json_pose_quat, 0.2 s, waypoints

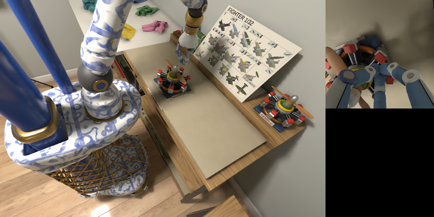R 492 75 977, -1 0 -100, 63 -78 0, 0, tips 0 -7 147, 7 4 147, -6 4 148. Base. Camera 36 -443 1451, 36 49 -80, 88 -47 10
{"arm": {"position": [0.492, 0.075, 0.977], "rotation": [0.001, 0.943, 0.334, -0.004], "gripper": 0.000, "thumb": [0.000, -0.007, 0.147], "index": [0.007, 0.004, 0.147], "middle": [-0.006, 0.004, 0.148]}, "base": [0.000, 0.000, 0.000]}

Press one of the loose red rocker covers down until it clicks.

{"arm": {"position": [0.499, 0.077, 0.947], "rotation": [0.002, 0.881, 0.474, -0.001], "thumb": [0.000, -0.002, 0.145], "index": [0.001, 0.000, 0.144], "middle": [0.000, 0.000, 0.144]}, "base": [0.001, 0.000, 0.000]}
